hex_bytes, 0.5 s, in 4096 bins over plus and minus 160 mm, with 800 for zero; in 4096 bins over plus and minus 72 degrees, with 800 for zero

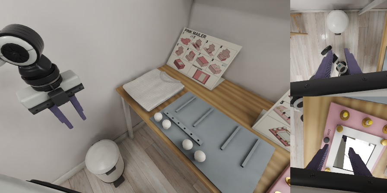R 538 479 -44, 1 100 0, 78 -1 63, 61. L -236 363 233, 0 100 0, 69 0 72, 36. Base. Camera 587, 0 73 69, 100 0 0

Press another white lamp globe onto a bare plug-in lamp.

D3F6848058008008008BC800800800800800800B8E800800800
